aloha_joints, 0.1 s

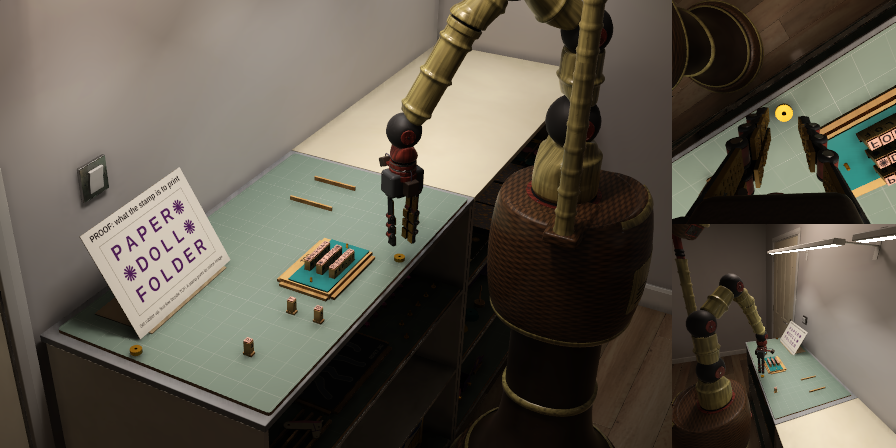R joints -41 -1 44 109 1 28 -110, 344 271 994, -1 0 -100, 50 86 0, 34. Torso joints 328. Base. Camera -509 2116 2228, 42 -75 -51, -87 -49 0
[-0.708, -0.015, 0.766, 1.899, 0.009, 0.492, -1.913, 0.26, 0.328, 0.000, 0.000, 0.000]

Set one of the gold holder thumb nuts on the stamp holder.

[-0.705, 0.014, 0.787, 1.885, 0.010, 0.456, -1.912, 0.26, 0.328, 0.000, 0.000, 0.000]
